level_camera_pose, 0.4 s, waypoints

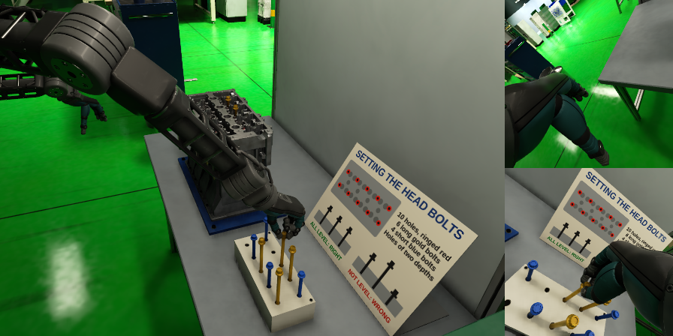R 76 610 670, 0 100 0, 93 0 37, 5, tips 15 38 124, 24 57 125, 6 57 125, -10 41 58. L -594 618 1273, 0 100 0, -31 0 -95, 96, tips 15 12 123, 21 -106 124, 4 -106 125, -13 -107 122. Camera 782, 0 54 84, 100 0 0
R519652417500600500593500537005t500500500i500500500m500500500r500500500 L352655568500600500469500405096t500500500i500500500m500500500r500500500

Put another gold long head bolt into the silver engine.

R519652417500600500593500537000t502512496i498494498m500493497r500501498 L352655568500600500468500405096
